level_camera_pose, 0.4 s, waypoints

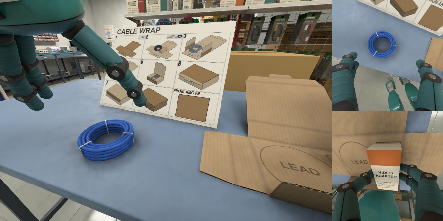R 341 155 135, -24 95 -19, 93 17 -34, 49, tips 0 -35 145, 12 32 147, -12 31 146. L -112 66 172, 2 91 41, 100 0 -4, 126, tips 0 75 145, 12 -74 146, -12 -74 146. Base. Head -25 27. Camera 1066, 0 46 89, 100 0 0
R585539284476595481593517466049t500500500i500500500m500500500 L472516293502591541600500496126t500500500i500500500m500500500 B500500500 E500500

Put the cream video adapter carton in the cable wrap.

R585541283476595481593517467035t500513497i500489498m500489498 Li500501500
